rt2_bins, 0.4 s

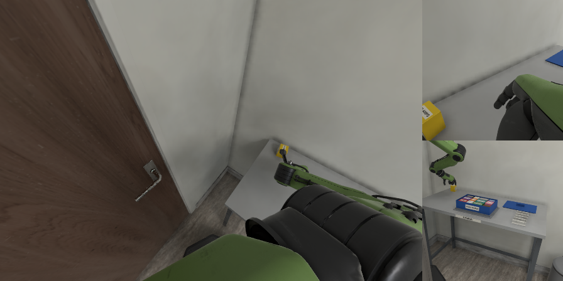R 268 -525 115, 45 -26 -86, -51 -86 0, 55, tips 15 -1 124, 15 95 125, 7 43 74, -10 41 66. Base. Head -25 52. Camera 119 -32 779, 56 -26 -79, -42 -91 0

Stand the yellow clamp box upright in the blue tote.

0 126 127 128 128 128 128 109 128 128 128 128 128 128 128 128 128 128 128 128 133 128 137 128 128
